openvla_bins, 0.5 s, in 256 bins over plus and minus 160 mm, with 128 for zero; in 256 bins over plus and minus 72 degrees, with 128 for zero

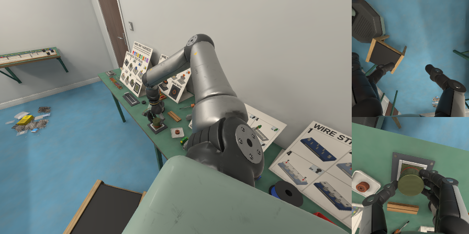R -126 25 851, 0 73 68, -82 -39 41, 52, tips 0 -34 145, 23 27 146, 0 35 147, -23 28 146. L -670 468 120, 2 71 71, -96 21 -18, 66, tips 0 42 141, 23 -102 129, 0 -42 143, -23 -102 129. Base. Head -63 43. Camera 658, 0 -73 -69

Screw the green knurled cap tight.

127 127 128 128 53 58 126 128 124 128 128 137 129 128 130 128 128 135 128 128 128 128 128 128 128 133 128 128 128 128 128 128 128 128 128 128 128 128 128 128 128 128 128
